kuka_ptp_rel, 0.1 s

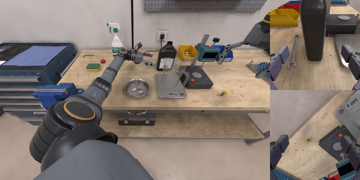R joints 110 -22 3 8 -112 24, 608 19 252, -1 0 -100, 0 100 0, 106. L joints 41 44 48 107 -71 101, 682 442 87, 73 -65 -21, -66 -75 0, 106. Torso joints 646. Camera 111 60 480, 48 49 -73, 71 -70 0

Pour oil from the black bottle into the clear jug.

R: PTP_REL {A1 0.04, A2 0.00, A3 -0.07, A4 0.01, A5 0.03, A6 0.00}
L: PTP_REL {A1 0.43, A2 -0.48, A3 -0.26, A4 -0.56, A5 0.12, A6 0.02}
